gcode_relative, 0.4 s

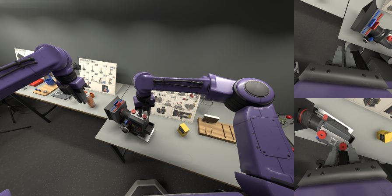R 450 -3 1095, 0 0 -100, 19 -98 0, 33. L 479 300 1185, 0 0 -100, -18 -98 0, 12. Base. Camera 131 -3 1537, 70 -3 -71, -4 -100 0

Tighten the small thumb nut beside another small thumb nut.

T1 G91 G1 X0.0 Y-1.0 Z0.2 A0.0 B0.0 C49.4 S32.7
